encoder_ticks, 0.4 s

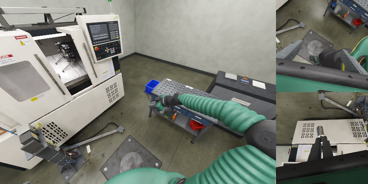R joints 78 28 72 116 9 25 -72, 533 -210 1375, 55 38 -74, -71 68 -18, 7. L joints 58 -2 -29 127 29 83 55, 185 386 1395, 47 -43 -77, -52 -84 15, 110. Torso joints 930. Base. Head -12 42. Camera 92 -15 1927, 73 -16 -66, -21 -98 0
2934,2370,2872,3372,2147,2337,1233,7,2703,2023,1723,3489,2375,2994,2669,110,930,0,0,2048,1911,2526

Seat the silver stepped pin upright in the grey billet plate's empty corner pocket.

2933,2374,2869,3368,2146,2339,1232,0,2701,2019,1725,3492,2374,2992,2673,110,930,29,-14,1959,1911,2526
